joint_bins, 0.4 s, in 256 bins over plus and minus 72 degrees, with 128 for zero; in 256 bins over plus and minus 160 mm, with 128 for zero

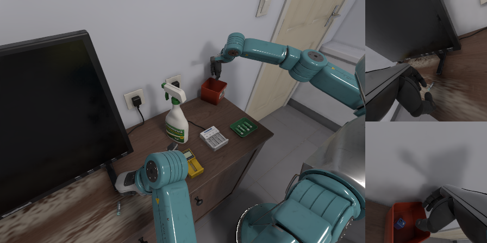R joints 121 -5 -92 39 -113 84 -112, 737 -38 142, 0 0 -100, 92 -40 0, 33, tips 15 23 124, 21 70 125, 4 70 125. L joints -4 73 50 123 55 -106 59, 430 538 105, 0 -1 -100, -63 -78 1, 8, tips 17 -29 105, 18 -61 106, 6 -43 73. Torso joints 129. Camera 200 532 610, 57 -39 -73, -56 -83 0

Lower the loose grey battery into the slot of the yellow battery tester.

128 128 128 128 128 128 128 86 128 128 128 128 128 128 128 128 128 125 134 104 105 115 147 150 28 128 129 129 127 124 130 128 128 129 128
